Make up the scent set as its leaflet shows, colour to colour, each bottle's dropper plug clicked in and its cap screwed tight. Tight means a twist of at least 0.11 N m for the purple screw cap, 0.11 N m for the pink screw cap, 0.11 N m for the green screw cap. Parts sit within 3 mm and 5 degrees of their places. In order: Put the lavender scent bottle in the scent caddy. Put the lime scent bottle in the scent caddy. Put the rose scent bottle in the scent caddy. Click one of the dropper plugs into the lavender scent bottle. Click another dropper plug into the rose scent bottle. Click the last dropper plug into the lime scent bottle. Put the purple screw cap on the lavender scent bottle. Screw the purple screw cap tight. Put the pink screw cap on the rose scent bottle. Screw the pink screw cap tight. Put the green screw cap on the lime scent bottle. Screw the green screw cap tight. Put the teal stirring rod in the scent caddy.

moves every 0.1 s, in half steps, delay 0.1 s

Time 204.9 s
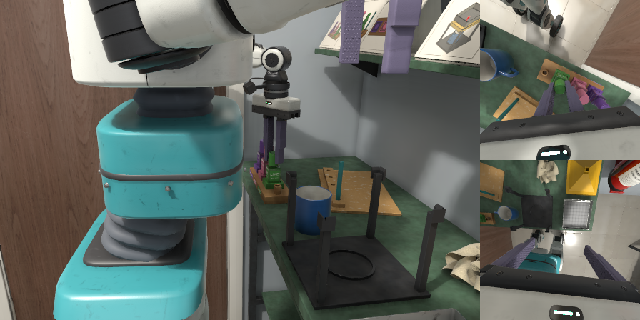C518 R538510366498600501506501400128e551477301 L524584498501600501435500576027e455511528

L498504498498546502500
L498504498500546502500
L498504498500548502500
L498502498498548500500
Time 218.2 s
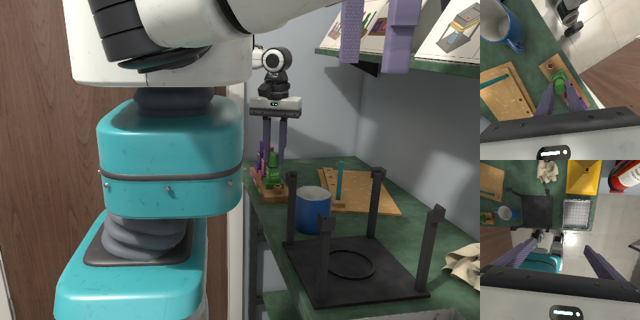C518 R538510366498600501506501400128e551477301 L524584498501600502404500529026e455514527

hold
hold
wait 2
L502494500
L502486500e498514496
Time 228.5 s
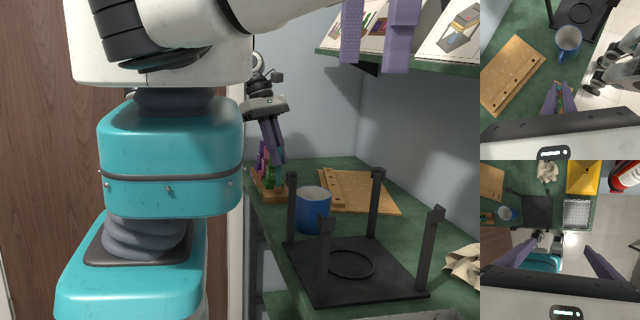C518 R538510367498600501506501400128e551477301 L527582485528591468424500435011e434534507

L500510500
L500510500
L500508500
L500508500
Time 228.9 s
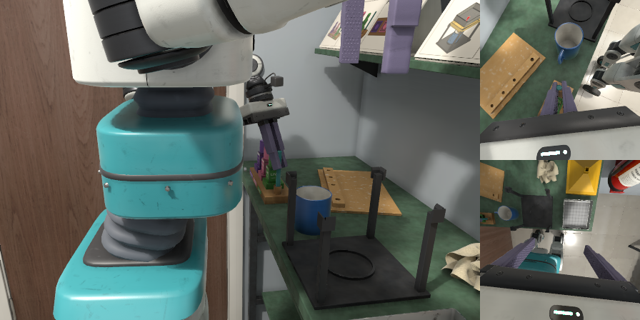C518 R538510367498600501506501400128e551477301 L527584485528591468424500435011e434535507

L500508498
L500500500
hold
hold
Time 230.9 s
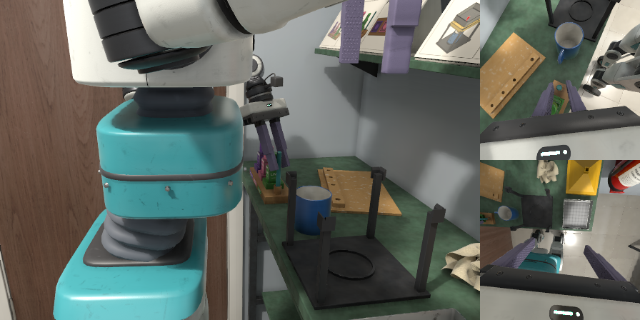C518 R538510367498600501506501400128e551477301 L527583485528591468424500435032e434535507

L496460506
L494452506500500500509
L490452508
L486456512500500500514
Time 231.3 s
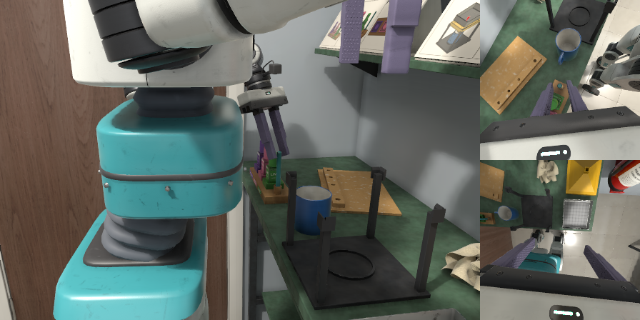C518 R538510367498600501506501400128e551477301 L526575486528591469424501434041e434533508

L478462519
L471468523500500500519
L467474527
L465478529500500500519
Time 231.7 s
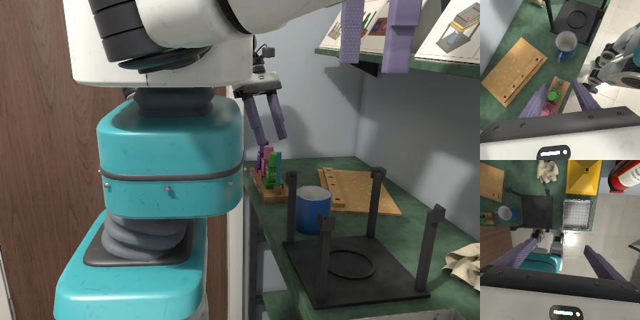C518 R538510367498600501506501400128e551477301 L521566490528591469425501434074e432533507

L463480529
L463480529500500502519
L463480531
L465482531500500500511
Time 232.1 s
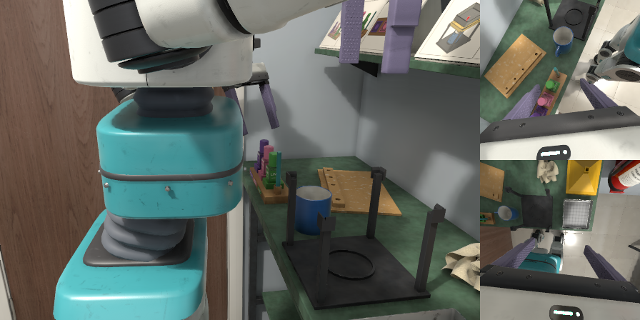C518 R538510366498600501506501400128e551478301 L513561496528591469425501434113e428533502

L469486527
L475488521500500502504
L484492514
L494496508
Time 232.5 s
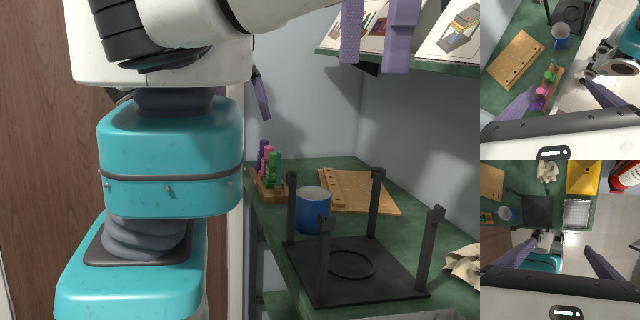C518 R538510366498600501506501400128e551478301 L506558502528591469425501434128e425533500

L498498504
hold
hold
hold
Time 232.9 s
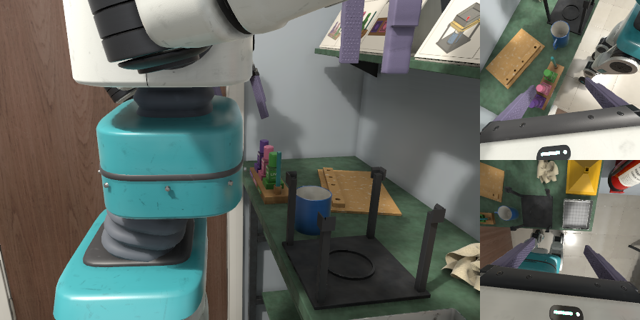C518 R538510366498600501506501400128e551477301 L505557503528591469425501434128e425533500

hold
hold
hold
hold
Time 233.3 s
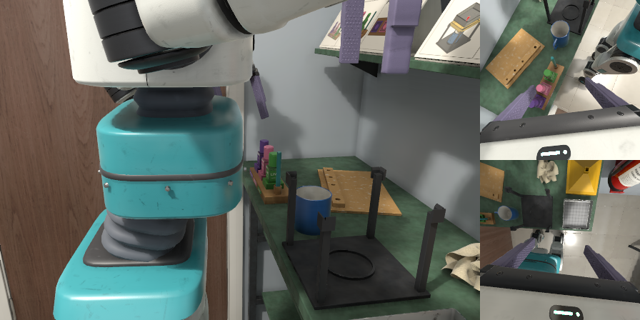C518 R538510367498600501506501400128e551477301 L505557503528591469425501434128e425533500

hold
hold
hold
hold
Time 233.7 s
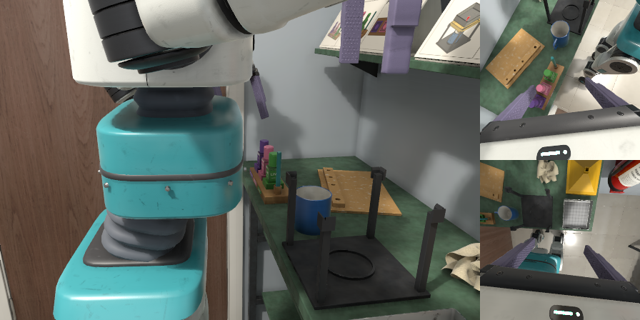C518 R538510367498600501506501400128e551477301 L505557503528591469425501434128e425533500

done
